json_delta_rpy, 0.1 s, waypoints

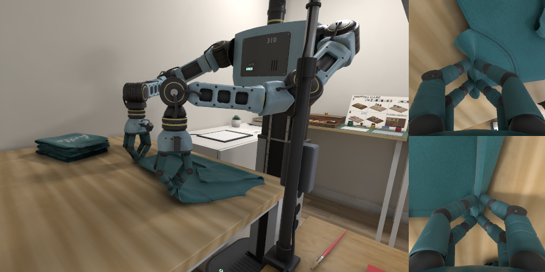R 494 -247 872, 0 0 -100, 100 7 0, 0, tips 18 -5 132, 19 10 132, -19 7 133, -19 -7 131. L 549 50 883, 0 0 -100, -88 48 0, 0, tips 18 2 131, 19 -14 131, -19 -10 132, -19 5 132. Base. Camera 863 480 1114, -68 -71 -21, -73 69 4

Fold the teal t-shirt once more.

{"right": {"position": {"x": -1.0, "y": 0.0, "z": 0.6}, "rotation": {"roll": 0.1, "pitch": -0.6, "yaw": 0.0}, "thumb": {"thumb_x": 0.1, "thumb_y": 28.9, "thumb_z": -20.4}, "index": {"index_x": 0.0, "index_y": -43.0, "index_z": -33.6}, "middle": {"middle_x": 0.0, "middle_y": -43.4, "middle_z": -36.1}, "ring": {"ring_x": 0.0, "ring_y": 39.2, "ring_z": -31.6}}, "left": {"position": {"x": -5.1, "y": -0.6, "z": 10.6}, "rotation": {"roll": -0.4, "pitch": 0.0, "yaw": 3.0}, "thumb": {"thumb_x": 0.1, "thumb_y": -27.3, "thumb_z": -20.3}, "index": {"index_x": 0.0, "index_y": 40.2, "index_z": -28.5}, "middle": {"middle_x": 0.0, "middle_y": 43.7, "middle_z": -34.0}, "ring": {"ring_x": 0.0, "ring_y": -40.0, "ring_z": -34.0}}, "base": {"forward": 0.7, "left": 0.0, "turn_left": 0.0}}
